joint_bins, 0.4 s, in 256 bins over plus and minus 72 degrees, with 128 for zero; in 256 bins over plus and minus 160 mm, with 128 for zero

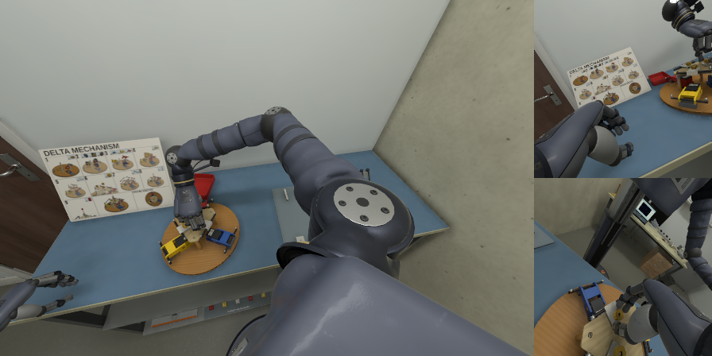R joints 84 44 -103 85 124 -80 -107, 464 -203 129, 0 1 -100, -76 65 0, 21, tips 14 29 125, 24 65 125, 6 65 125, -10 40 66, -22 39 60. L joints 35 30 -30 73 90 -56 -39, 613 143 101, -1 -47 -88, -68 65 -34, 20, tips 15 -30 124, 21 -64 126, 4 -64 125, -12 -65 122, -27 -67 110. Torso joints 802. Base. Head -55 46. Camera 96 -66 665, 40 -58 -72, -82 -57 0

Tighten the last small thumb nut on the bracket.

128 127 128 128 128 127 128 29 129 133 128 128 124 128 128 124 128 128 128 128 128 128 128 128 128 128 128 128 128 128 52 128 128 128 128 128 128 128 128 128 128 128 128 128 128 128 128 128 128 128 128 128
